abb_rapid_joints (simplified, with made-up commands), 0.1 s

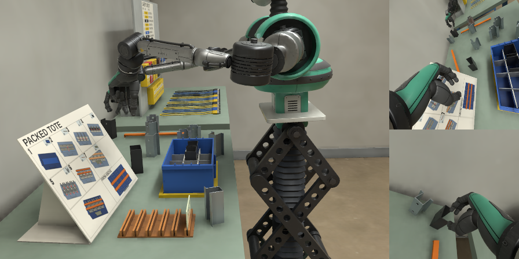R joints 71 40 -72 54 41 -45 47, 711 -375 136, 19 -6 -98, 93 -32 20, 24, tips 15 27 124, 24 67 125, 6 66 125, -10 40 66, -21 39 60. L joints 80 71 -71 99 108 -67 -35, 485 265 264, 1 0 -100, -51 86 -1, 24, tips 15 -27 124, 24 -67 125, 6 -66 125, -10 -40 66, -22 -39 59. Torso joints 356. Base. Camera 215 1448 507, 7 -97 -25, -100 -6 -4
T_ROB_R: MoveAbsJ [70.6,39.7,-72.1,53.7,41.4,-44.8,46.9], v10, fine, tool0;
T_ROB_R: g_MoveTo 24.5;
T_ROB_R: Set_thumb [14.7,27.0,124.1];
T_ROB_R: Set_index [24.0,66.6,125.3];
T_ROB_R: Set_middle [5.9,66.4,125.4];
T_ROB_R: Set_ring [-9.8,40.4,65.8];
T_ROB_R: Set_little [-21.2,38.8,59.6];
T_ROB_L: MoveAbsJ [79.6,70.7,-70.9,99.1,107.6,-66.5,-35.0], v10, fine, tool0;
T_ROB_L: g_MoveTo 24.1;
T_ROB_L: Set_thumb [15.2,-27.3,124.1];
T_ROB_L: Set_index [23.9,-66.6,125.2];
T_ROB_L: Set_middle [6.4,-66.1,125.3];
T_ROB_L: Set_ring [-10.1,-40.1,65.6];
T_ROB_L: Set_little [-21.8,-39.5,59.5];
Set_torso [356.4];
Set_base [0.0,0.0,0.0];

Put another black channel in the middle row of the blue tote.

T_ROB_R: MoveAbsJ [69.6,37.8,-72.1,49.7,40.6,-41.9,46.6], v200, fine, tool0;
T_ROB_R: Set_thumb [14.8,26.8,124.1];
T_ROB_R: Set_ring [-9.8,40.4,65.1];
T_ROB_R: Set_little [-20.9,38.8,59.7];
T_ROB_L: MoveAbsJ [79.6,70.7,-70.9,99.2,107.6,-66.5,-35.0], v10, fine, tool0;
T_ROB_L: Set_thumb [15.2,-27.0,124.1];
T_ROB_L: Set_index [23.8,-66.6,125.2];
T_ROB_L: Set_middle [6.3,-66.2,125.3];
T_ROB_L: Set_ring [-10.1,-40.0,64.9];
T_ROB_L: Set_little [-20.7,-38.8,59.7];
